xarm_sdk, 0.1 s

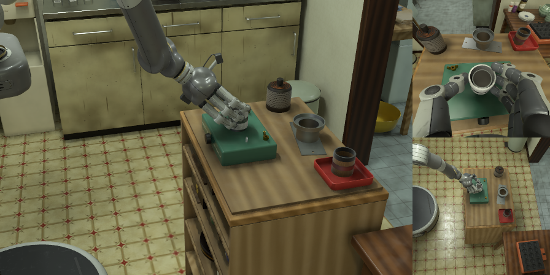R 686 -197 119, 73 -24 -64, -30 -95 1, 53, tips 0 -37 176, 30 29 177, 0 39 179, -30 33 178. Camera 64 -1343 803, 36 78 -51, 91 -42 0
arm.set_servo_cartesian([685.5, -197.1, 118.8, 178.8, -50.4, -16.5])
arm.set_gripper_position(294)
arm.move_thumb(0.0, -37.4, 175.7)
arm.move_index(30.3, 29.1, 177.0)
arm.move_middle(0.0, 38.5, 178.5)
arm.move_ring(-30.3, 33.3, 177.6)

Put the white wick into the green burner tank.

arm.set_servo_cartesian([685.9, -197.6, 113.9, 178.8, -50.4, -16.5])
arm.set_gripper_position(210)
arm.move_thumb(0.0, -27.1, 173.6)
arm.move_index(30.3, 29.4, 177.0)
arm.move_middle(0.0, 27.1, 175.8)
arm.move_ring(-30.3, 28.1, 176.7)
